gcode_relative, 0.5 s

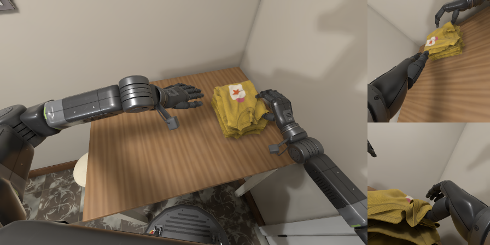R 545 -230 110, 75 43 -50, 49 13 86, 37, tips 15 20 125, 21 72 125, 4 73 125, -12 73 122, -28 76 109. L 438 65 139, 16 -2 -99, -75 64 -13, 30, tips 55 -104 74, 27 -144 97, 5 -153 102, -18 -145 97, -40 -122 85. Base. Camera 89 8 583, 57 7 -82, 12 -99 -1

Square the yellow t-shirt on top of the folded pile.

T1 G91 G1 X-3.4 Y-1.0 Z-5.7 A-1.2 B0.4 C-1.0 S20.0
T1 M100 (thumb) 0.0 7.2 0.1
T1 M100 (index) 0.0 -7.1 0.0
T1 M100 (middle) 0.0 -7.6 0.0
T1 M100 (ring) 0.0 -7.4 0.0
T1 M100 (little) -0.2 -7.4 -0.1
T2 G91 G1 X0.0 Y0.0 Z0.0 A0.0 B0.0 C0.0 S30.1
